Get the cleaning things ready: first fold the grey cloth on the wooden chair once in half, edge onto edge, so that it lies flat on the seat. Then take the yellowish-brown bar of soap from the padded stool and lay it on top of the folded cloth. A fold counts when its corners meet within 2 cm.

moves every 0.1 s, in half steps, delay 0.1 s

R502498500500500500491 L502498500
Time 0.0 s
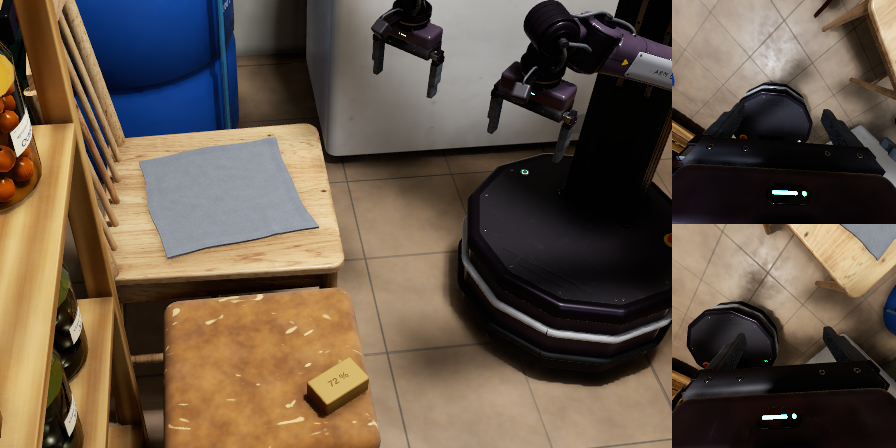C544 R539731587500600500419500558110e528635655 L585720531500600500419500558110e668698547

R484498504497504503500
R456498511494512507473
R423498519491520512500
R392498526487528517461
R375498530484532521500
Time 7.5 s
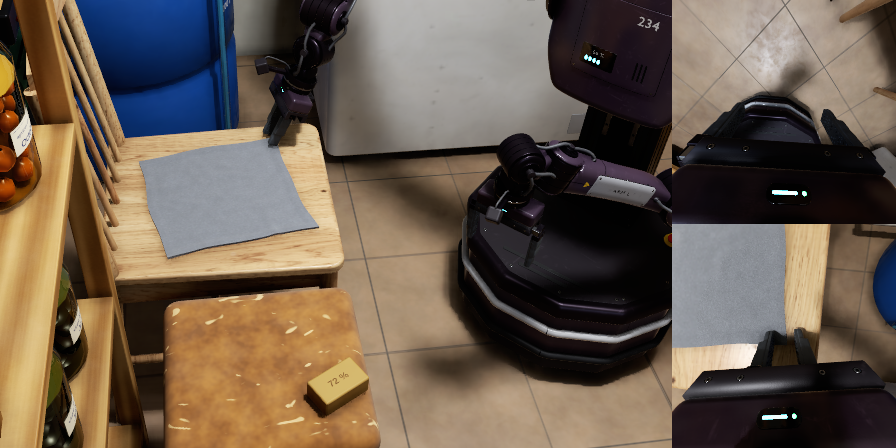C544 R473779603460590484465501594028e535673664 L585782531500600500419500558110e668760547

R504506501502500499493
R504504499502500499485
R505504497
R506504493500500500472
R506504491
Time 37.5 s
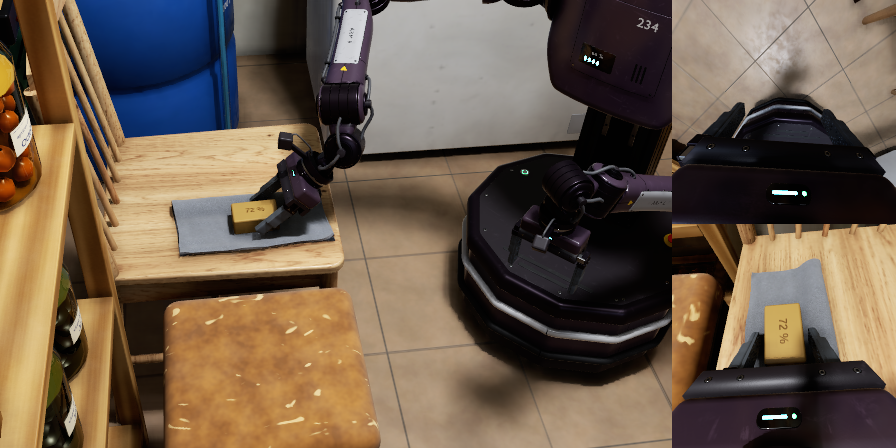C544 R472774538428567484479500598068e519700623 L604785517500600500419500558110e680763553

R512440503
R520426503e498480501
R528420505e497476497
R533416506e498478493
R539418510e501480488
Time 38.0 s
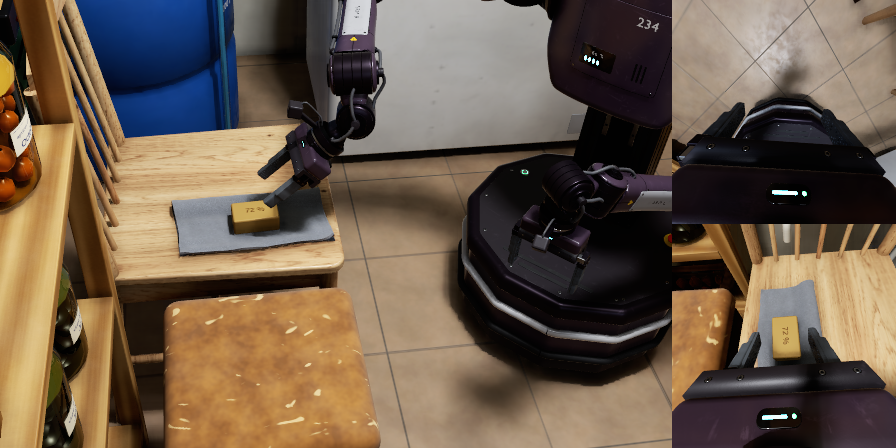C544 R477756539428567484478500598068e519695624 L604785517500600500419500558110e680762553

R529440507e499484489
R512474503
hold
hold
hold
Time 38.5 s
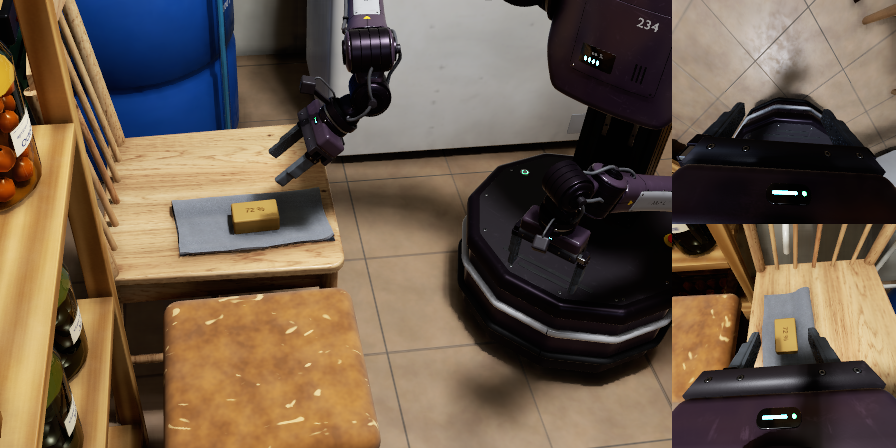C544 R481746540428567484479500598068e518692623 L604785517500600500419500558110e680763552

hold
hold
hold
hold
hold
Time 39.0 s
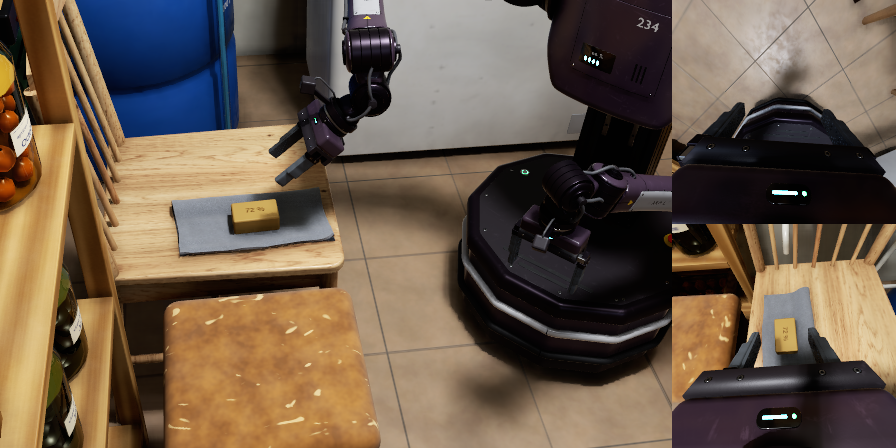C544 R481746540428567484479500598068e518692623 L604785517500600500419500558110e680763553

hold
hold
hold
hold
hold
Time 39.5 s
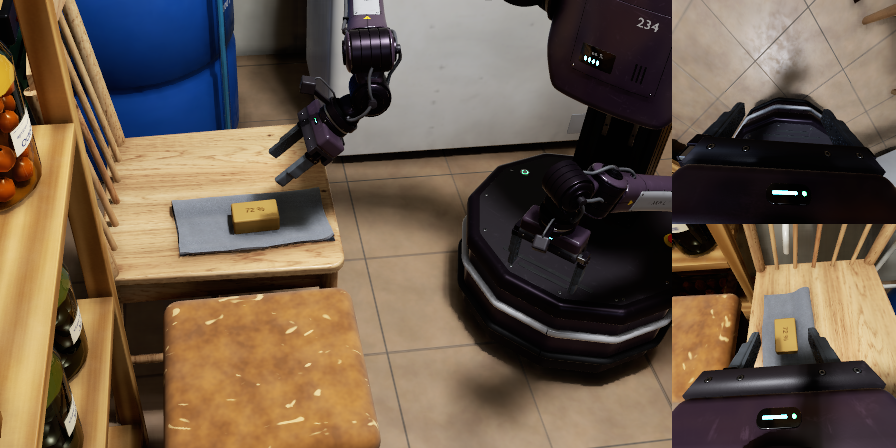C544 R481746540428567484479500598068e518692623 L604785517500600500419500558110e680763553

hold
hold
hold
hold
hold
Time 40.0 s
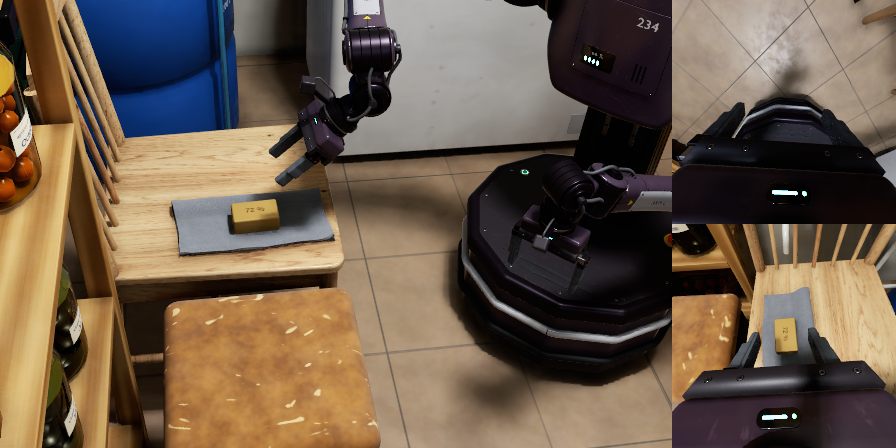C544 R481746540428567484479500598068e518692623 L604785517500600500419500558110e680763553

done
